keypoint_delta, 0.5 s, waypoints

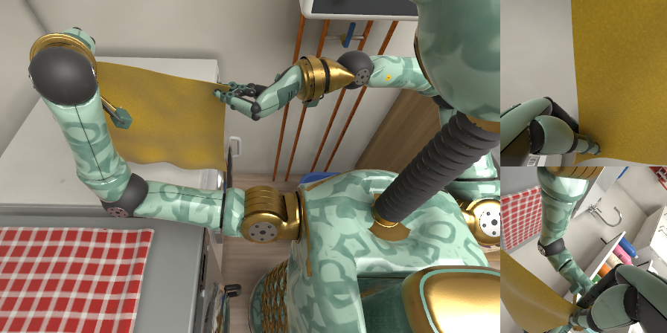R -37 270 320, -93 5 37, -37 1 -93, 0, tips 11 34 105, 14 45 106, 5 38 53. L -289 269 367, -70 65 28, -10 30 -95, 0, tips 16 -37 105, 14 -44 106, 5 -38 53. Camera 1439, 2 83 56, 100 -2 0

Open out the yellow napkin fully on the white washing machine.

R455507475502497508498497500t504520491i504480491m500500500 L461509479490491494489492494t499478491i504518492m500500500
